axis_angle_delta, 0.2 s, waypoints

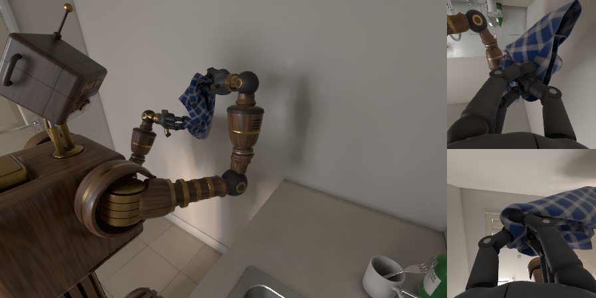R 551 -152 1423, 30 95 -9, 16 -14 -98, 1, tips 0 -8 144, 23 -10 141, 0 10 149, -23 -2 144. L 558 19 1207, 17 -98 -1, 98 17 5, 0, tips 0 3 143, 23 13 140, 0 -11 149, -23 11 141. Camera -137 -731 1569, 72 53 -45, 59 -81 -2

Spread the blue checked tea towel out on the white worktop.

right position: -0.3 -2.6 -1.0; rotation: 0.36 -0.07 -0.93 2.1; gripper: 0.0; thumb: 0.0 2.4 -1.4; index: 0.0 -0.1 -0.1; middle: 0.0 -2.2 -1.0; ring: 0.0 -0.9 -0.5
left position: -0.4 0.2 7.1; rotation: -0.31 -0.92 0.25 0.8; thumb: 0.0 -2.1 -1.5; index: 0.0 0.0 0.0; middle: 0.0 2.2 -0.9; ring: 0.0 0.2 -0.1
